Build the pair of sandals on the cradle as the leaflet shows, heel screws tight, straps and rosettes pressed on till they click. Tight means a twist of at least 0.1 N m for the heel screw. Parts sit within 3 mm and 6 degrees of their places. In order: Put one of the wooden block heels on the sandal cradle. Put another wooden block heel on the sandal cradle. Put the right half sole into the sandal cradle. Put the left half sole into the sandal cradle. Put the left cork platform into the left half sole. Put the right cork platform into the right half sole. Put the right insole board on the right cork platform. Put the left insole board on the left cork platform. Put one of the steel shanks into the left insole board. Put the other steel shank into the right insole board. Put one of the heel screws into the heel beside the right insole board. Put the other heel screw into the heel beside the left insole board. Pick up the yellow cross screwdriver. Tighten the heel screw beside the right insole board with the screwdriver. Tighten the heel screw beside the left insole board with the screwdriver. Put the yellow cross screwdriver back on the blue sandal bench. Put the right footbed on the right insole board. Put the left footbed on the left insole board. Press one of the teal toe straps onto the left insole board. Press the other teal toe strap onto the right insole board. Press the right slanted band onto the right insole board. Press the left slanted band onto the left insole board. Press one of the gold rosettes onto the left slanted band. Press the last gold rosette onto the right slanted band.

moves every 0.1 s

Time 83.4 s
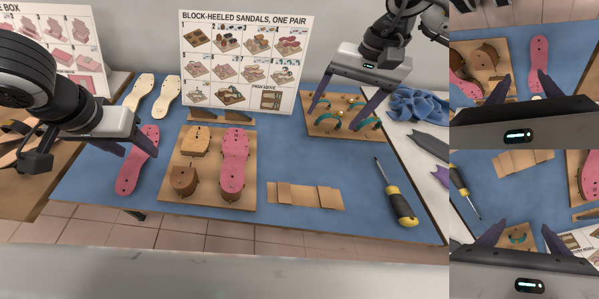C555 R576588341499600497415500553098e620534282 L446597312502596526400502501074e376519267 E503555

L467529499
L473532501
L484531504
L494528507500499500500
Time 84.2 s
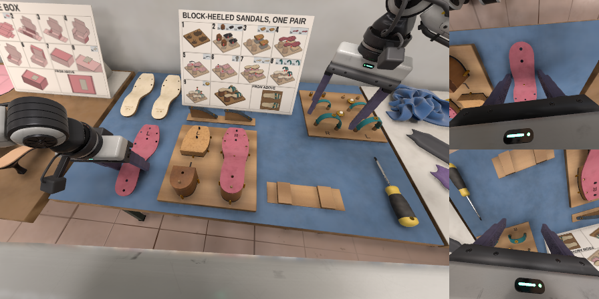C555 R577588341499600497415500553098e620534282 L434618314502596526400502501074e371530260 E503555

L500500500
hold
L500500500500500500495
hold
hold
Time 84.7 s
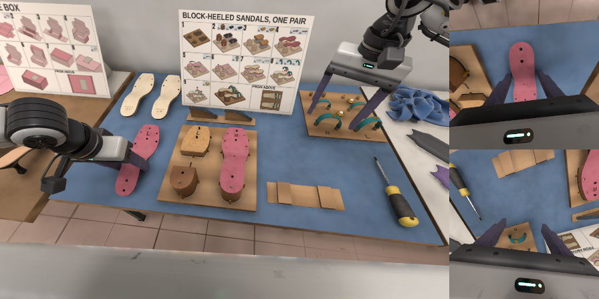C555 R576588341499600497415500553098e620534282 L434618314502596526400502501071e371530260 E503555

hold
L500500500500500500495
hold
L500500500500500500495
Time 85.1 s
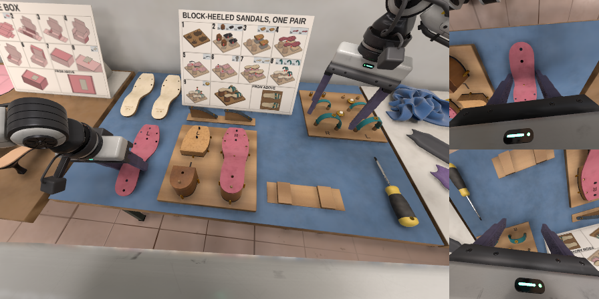C555 R576588341499600497415500553098e620534282 L434618314502596526400502501059e371530260 E503555

hold
L500500500500500500495
hold
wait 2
L500492500500500500495
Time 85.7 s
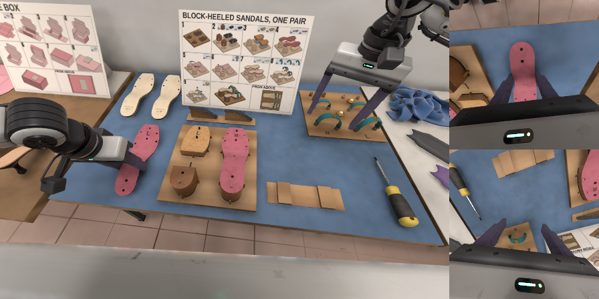C555 R576588341499600497415500553098e620534282 L434618314502596526400502500058e371530260 E503555

L500482500
L501471500
L503464500
L511461499497500501500
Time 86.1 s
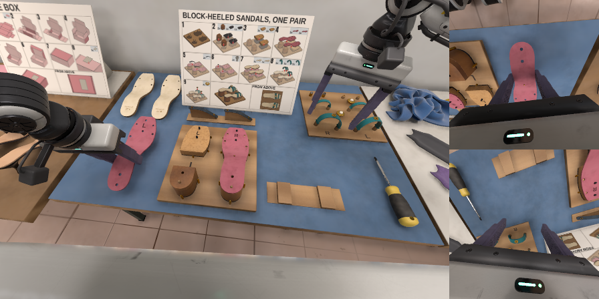C555 R577588341499600497415500553098e620534282 L435606314502596527400502500058e371528258 E503555

L521463499494500501500e515474525
L534472499491500501500
L543482498489500501500
L547488497488500501500
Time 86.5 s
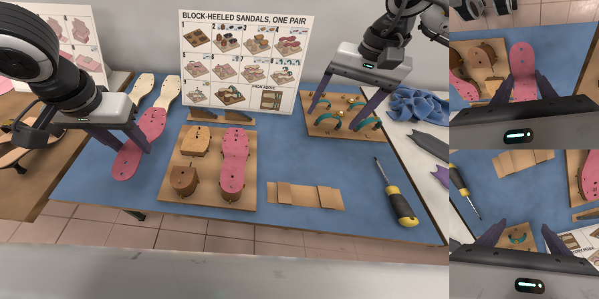C555 R576588341499600497415500553098e620534282 L448594313500599514400500500058e381516273 E503555

L548491498489500501500e544480542
L548497499492500500500
L547504499495500500500
L538512499497501499500
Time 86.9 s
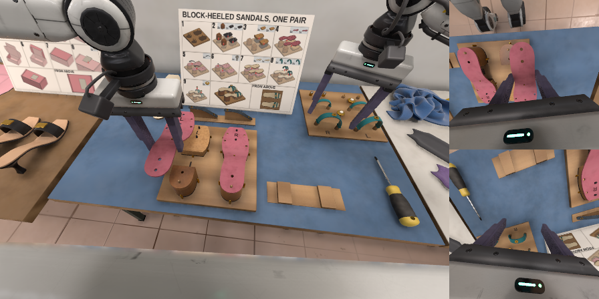C555 R576588341499600497415500553098e620534282 L469591313498600501400498500058e400509291 E503555

L526518499e523502517
L513519500
L505516500
L501510500
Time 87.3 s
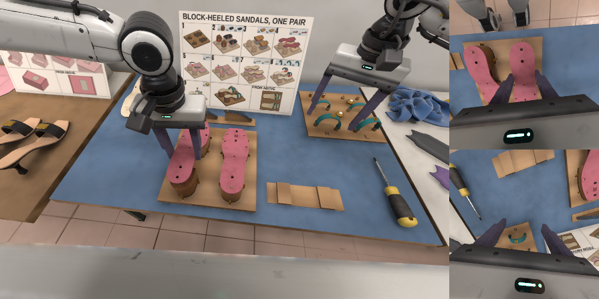C555 R576589341499600497415500553098e620535282 L477600312499600500400499501058e407512296 E503555

hold
hold
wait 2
L500500500
L500501499500499501500
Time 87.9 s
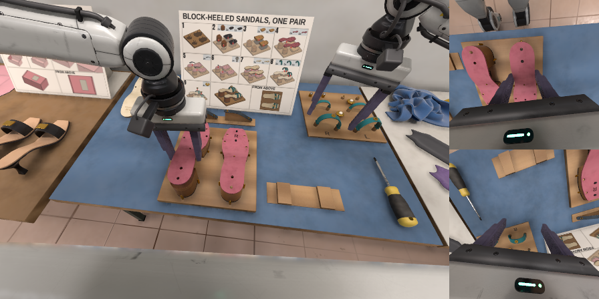C555 R576589341499600497415500553098e620535282 L477601312499600500400499501058e407513296 E503555

L500502498
hold
L500502499
L500503500
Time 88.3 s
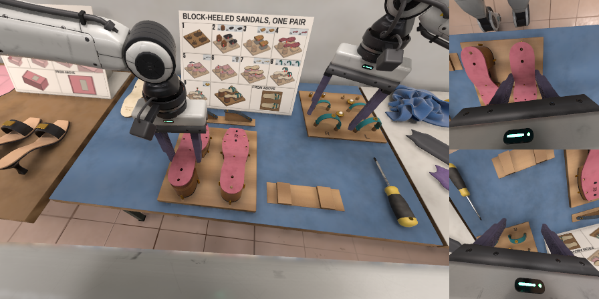C555 R577589341499600497415500553098e620535282 L477602312499600500400499500058e407513297 E503555

L500504500
L500504500
L500504500
L500504500
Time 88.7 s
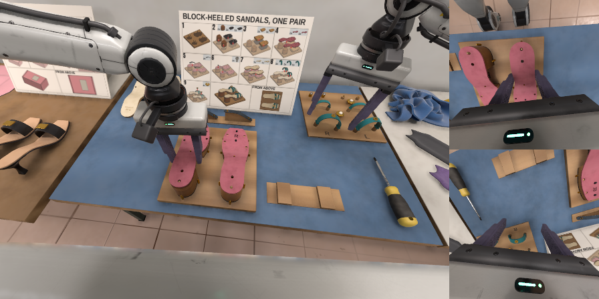C555 R576589341499600497415500553098e620535282 L477604312499600500400499500058e407514297 E503555

L499504499500499500500
L500503499
L500503500
L500504500
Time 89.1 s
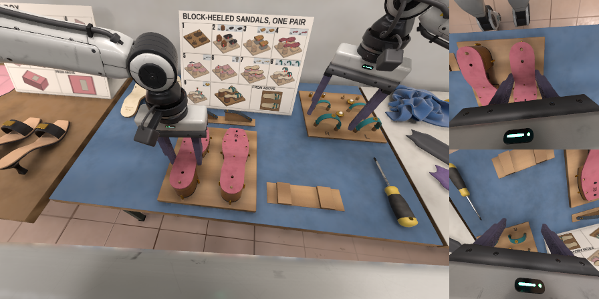C555 R576589341499600497415500553098e620535282 L476605312499600500400499499058e407514297 E503555

L500503500
L500500500
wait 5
L500500500500500500516
hold
hold
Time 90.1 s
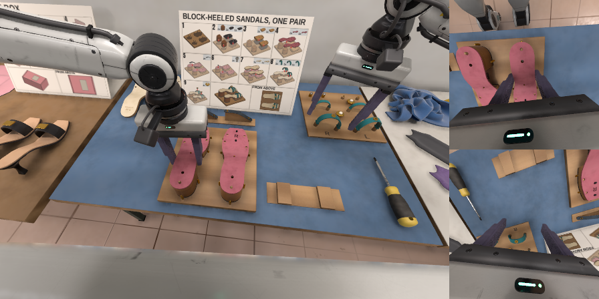C555 R576589341499600497415500553098e620535282 L476605312499600500400499499058e407515297 E503555

hold
hold
hold
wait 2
L500492500
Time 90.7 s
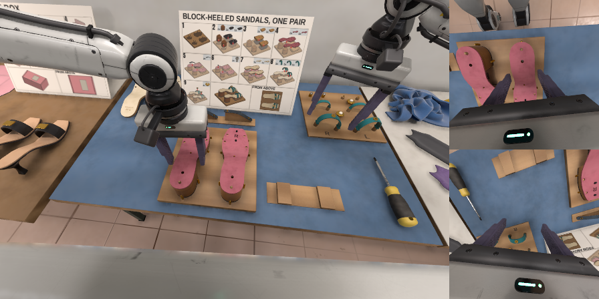C555 R576589341499600497415500553098e620535282 L476605312499600500400499499074e407515297 E503555

L500484500
L500482500
L500486500
L500492501
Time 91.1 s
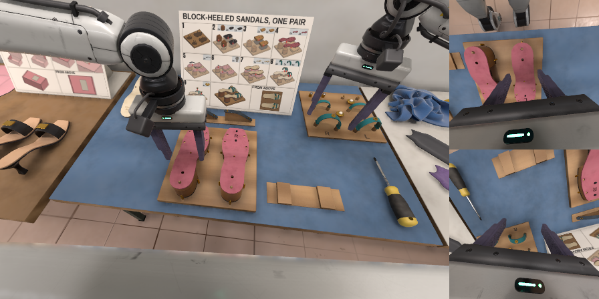C555 R576589341499600497415500553098e620535282 L477599312499600500400499499074e406512296 E503555

L500497500
hold
L500500500
L500500502500500500495
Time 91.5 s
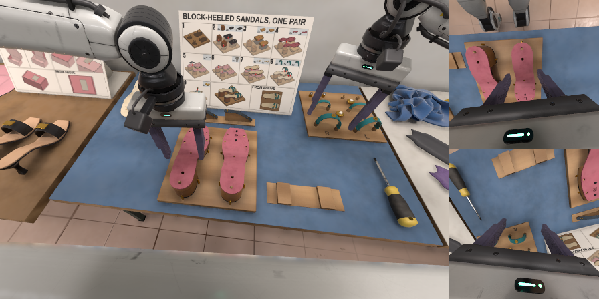C555 R576589341499600497415500553098e620535282 L477598312499600500400499499074e406512296 E503555

L500498508
L501495516500501500500
L501493526500503500500
L501492532500506500495
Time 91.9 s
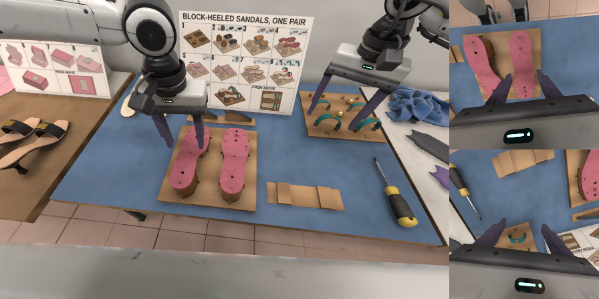C555 R576589341499600498415500553098e620535282 L476595321499600500400499503063e408512297 E503555

L501495530500510500500e508501504
L500498525500515500495
L499500520501517500500
L499501516501517500495
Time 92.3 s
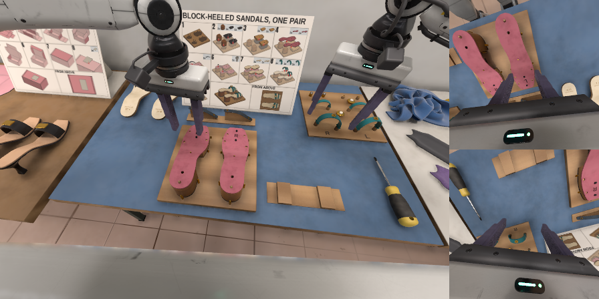C555 R577588341499600497415500553098e620534282 L476594331499600500403499525053e411513299 E503555

L499501516501517500500
L499500516500517500495
L499501515500517500500
L499501515500517500495e505501503
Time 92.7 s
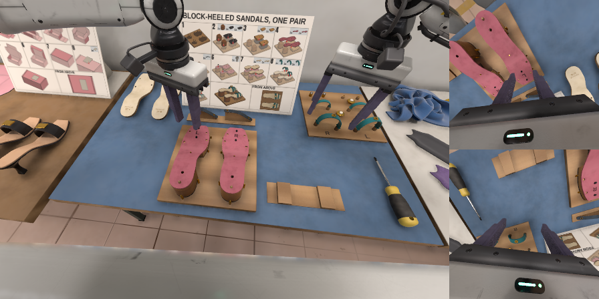C555 R576588341499600497415500553098e620535282 L475595338499600500413499549043e413516300 E503555

L499501516501517500500
L499501516501516500495
L499501515500516500500
L499500516500517500495
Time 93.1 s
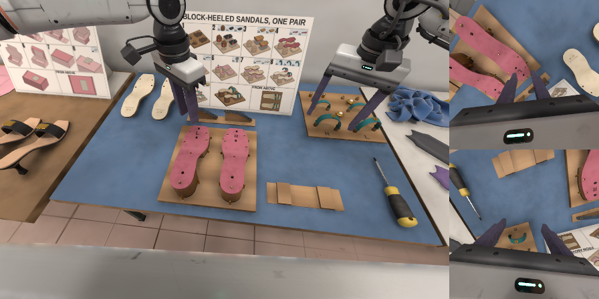C555 R576589341499600497415500553098e620535282 L474595345499600500428500569033e415518302 E503555

L499501515500517500500
L499502515501517500495
L499501516501517500500
L499501516500517500497
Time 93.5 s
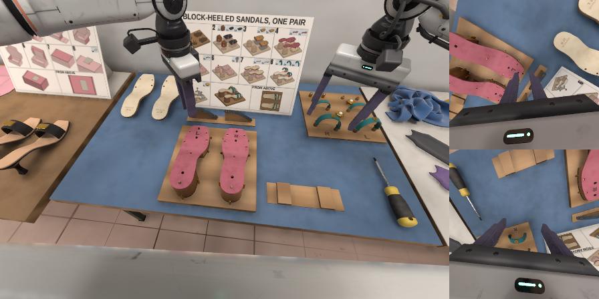C555 R576589341499600497415500553098e620535282 L474596353499600500448499586025e418520304 E503555

L499501515500517500500
L500501515501517500500
L500500515501517500500e511500503
L499501515500517500500
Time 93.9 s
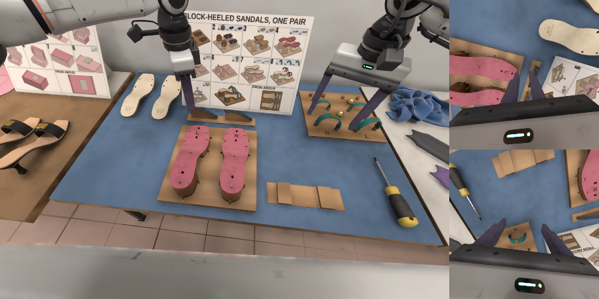C555 R577588341499600497415500553098e620534282 L473596360500600500472499596026e423521305 E503555

L499500516500517500500
L499501516501517500500
L499501516501516500500
L499503515500516500500
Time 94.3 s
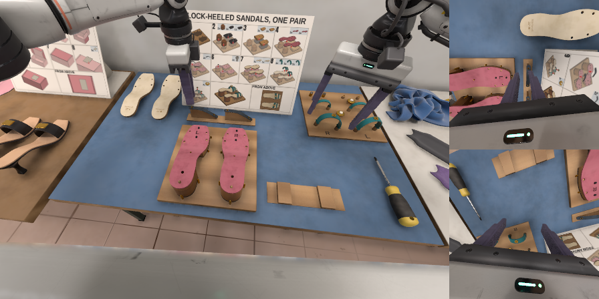C555 R577588341499600498415500553098e620534282 L473596367500600500497500600026e428523307 E503555

L499511512500513501500
L499520508501509501500
L499521505501504500500
L500517502
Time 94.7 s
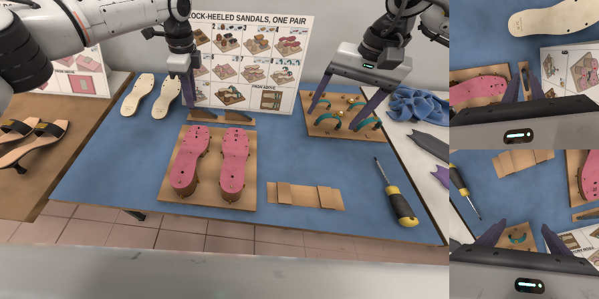C555 R576588341499600497415500553098e620534282 L472604370499600500508500600026e431528308 E503555

L501509501
hold
hold
hold
hold
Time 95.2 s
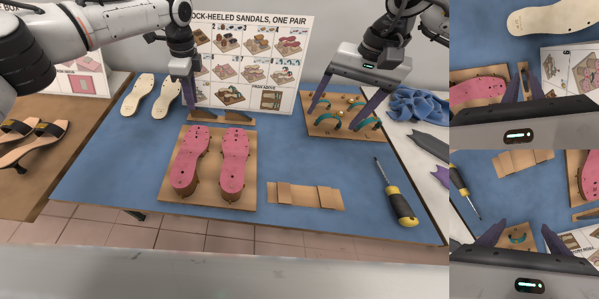C555 R576588341499600497415500553098e620534282 L473605371499600501508499600026e431529308 E503555

L500502500
L500504499
L500506499500501500500e500499500
L500507500
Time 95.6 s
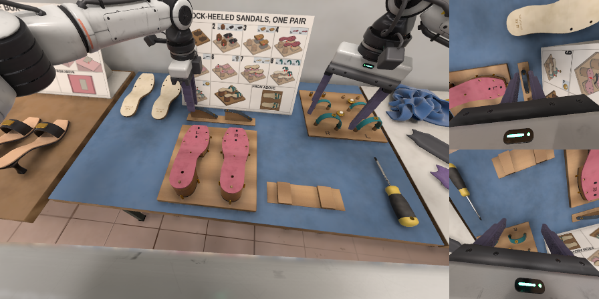C555 R577588341499600497415500553098e620534282 L473607370499600501509499600026e431529308 E503555

L501506500
L501505499
L500503499
hold
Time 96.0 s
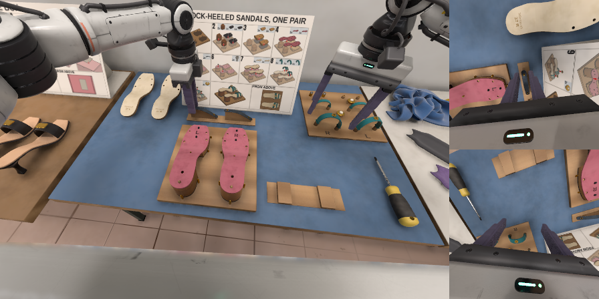C555 R576588341499600497415500553098e620534282 L473609370499600501509499600026e431530308 E503555

L500500500
hold
L500500500500500500496
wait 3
L500500500500500500496
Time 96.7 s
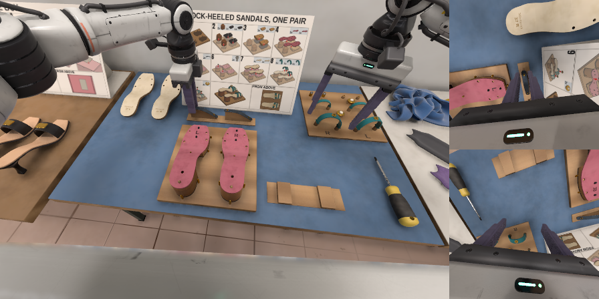C555 R576588341499600497415500553098e620534282 L473609370499600501509499600022e431530308 E503555

hold
L500499500500500500496
hold
L500500500500500500496
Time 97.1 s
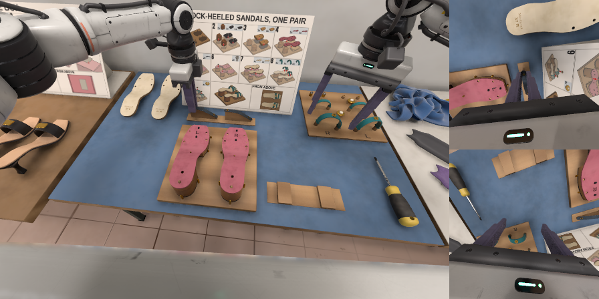C555 R576588341499600497415500553098e620534282 L473609370499600501509499600014e431530308 E503555

hold
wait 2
L500492500
L500483500500499500500
L501473498500498500500
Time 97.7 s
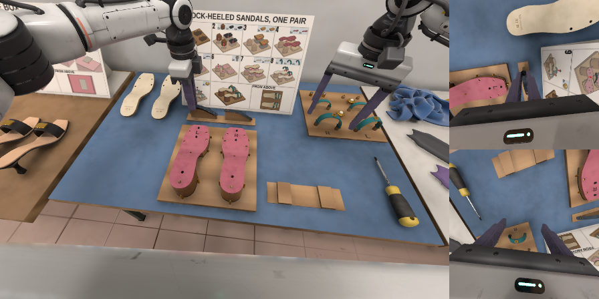C555 R576588341499600497415500553098e620534282 L473605370500600501509499600014e431528308 E503555

L500470494500496500500
L500478487500491500500
L500490481499486500500
L500497479499484500500e484491495
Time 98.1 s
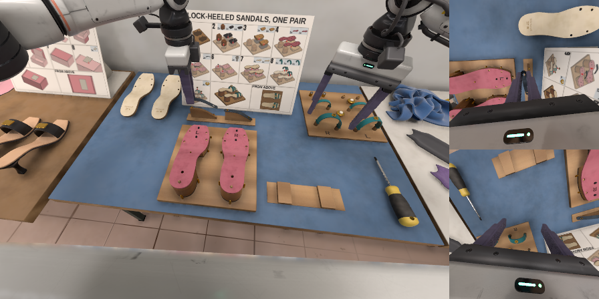C555 R576588341499600497415500553098e620534282 L473596365499600501495499600014e426523307 E503555

L501498479499483500500
L501498479500483500500
L500499479500484500500
L500499479499484499500
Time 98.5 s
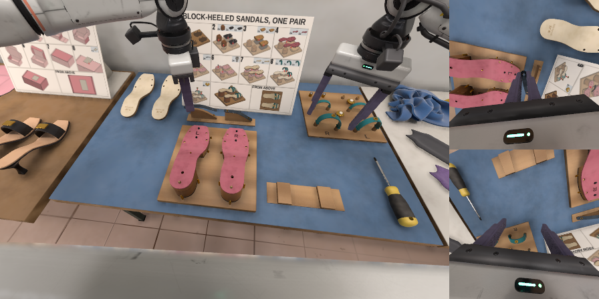C555 R576589341499600497415500553098e620535282 L473596355499600502471498596014e419521304 E503555

L500498479499484499500
L501498479499484500500
L502499479499483500500e492492495
L501499479499483500500
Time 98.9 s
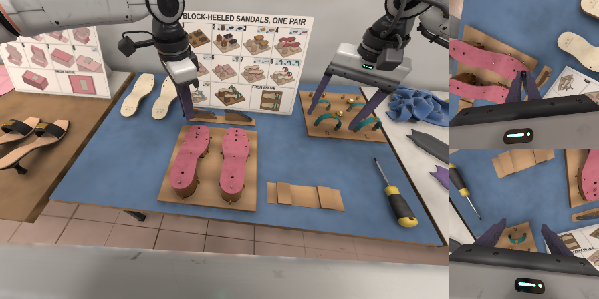C555 R576589341499600497415500553098e620535282 L474595345499600501448499585014e415518302 E503555

L500498479500484500500
L500499479500484500500
L500499479499484500500
L501499479499484500500
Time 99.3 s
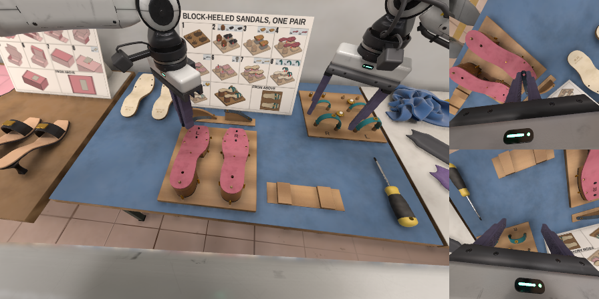C555 R577589341499600497415500553098e620535282 L474594336499600501428499570014e411516300 E503555

L501499480500484500500
L500498479500483500500
L500498479499483500500
L500499479499484500500e495493495
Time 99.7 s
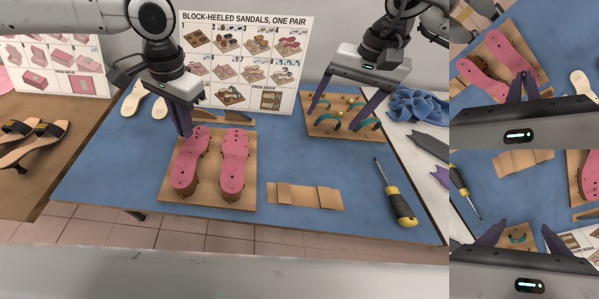C555 R576588341499600497415500553098e620535282 L475594326499600501413499549014e408514298 E503555

L501499479499484500500
L501498479500484500500
L501499479500484500500
L501499479500484500500
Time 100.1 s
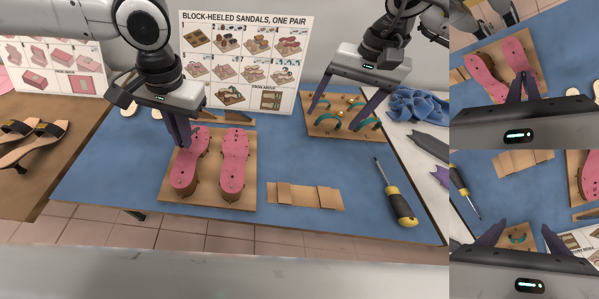C555 R576588341499600497415500553098e620535282 L475593317499600501404499527014e406511296 E503555

L501501477499484500500
L500507475499488500500
L499513475500493500500e496499498
L499513480
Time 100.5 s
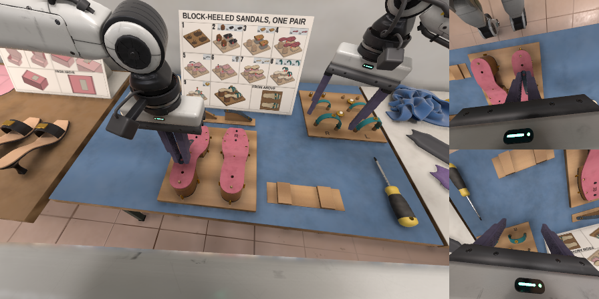C555 R576588341499600497415500553098e620535282 L476596306499600500400499509014e405511294 E503555

L499510487
L500506493
L500502498499500499500
hold
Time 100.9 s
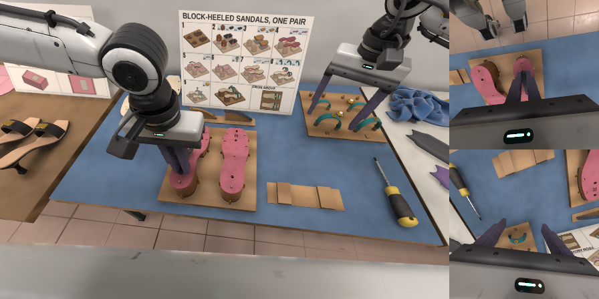C555 R576589341499600497415500553098e620535282 L476599302499600500400499509014e404511295 E503555

L500500500500500500500
hold
hold
hold
hold
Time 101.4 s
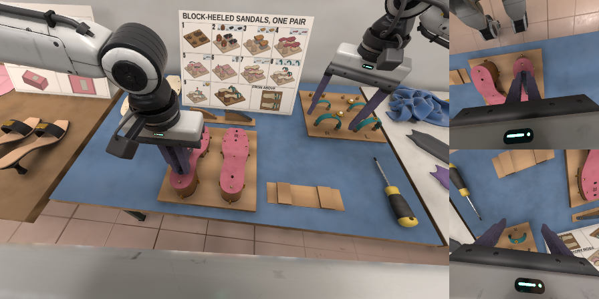C555 R576588341499600497415500553098e620535282 L476599302499600500400499509014e404511295 E503555

L500500500499500500500
L500501500497500500500
hold
L500501501498500501500
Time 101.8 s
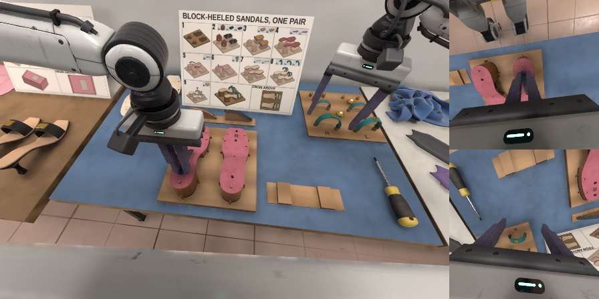C555 R576588341499600497415500553098e620535282 L476599302499600497400499509014e405512295 E503555

L500502501
L500502500500500500500
L500502500
L500502500
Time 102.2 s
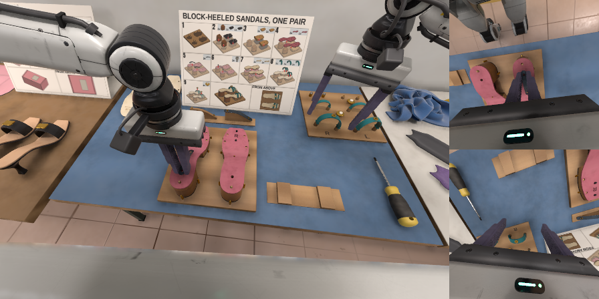C555 R577588341499600497415500553098e620535282 L476600302499600497400499509014e405513295 E503555

L500502500
L500502500
L500502500
L500500500
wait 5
L500500500500500500514
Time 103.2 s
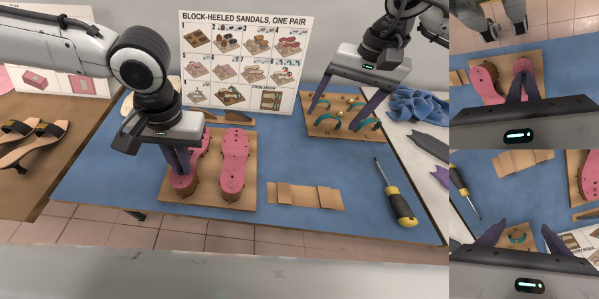C555 R576588341499600497415500553098e620535282 L476600302499600497400499509014e405513295 E503555

L500500500500500500505
hold
hold
L500500500500500500496
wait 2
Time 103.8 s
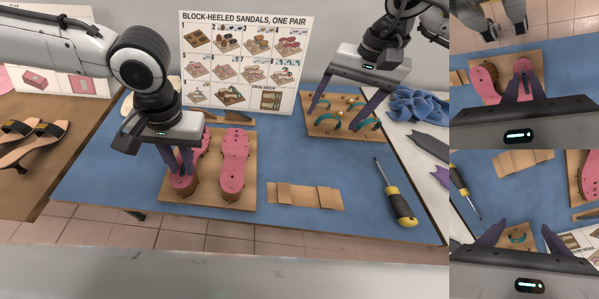C555 R576588341499600497415500553098e620535282 L476600302499600497400499509028e405513295 E503555

hold
hold
L500500500500500500496
hold
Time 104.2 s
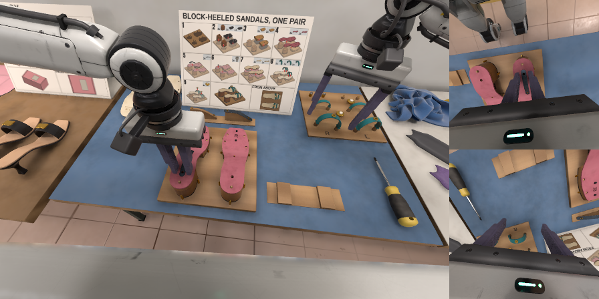C555 R576588341499600497415500553098e620535282 L476600302499600497400499509021e405513295 E503555

hold
hold
hold
L500492499500500500506
L500483500500501500500
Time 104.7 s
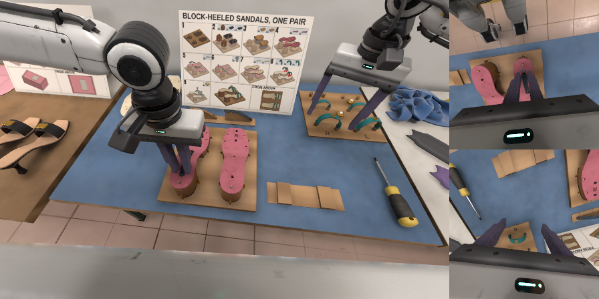C555 R576589341499600497415500553098e620535282 L476598302499600497400499509020e405512295 E503555

L502480505500504500500
L506482511500508500500
L509490518500513500500
L511498522500516500500
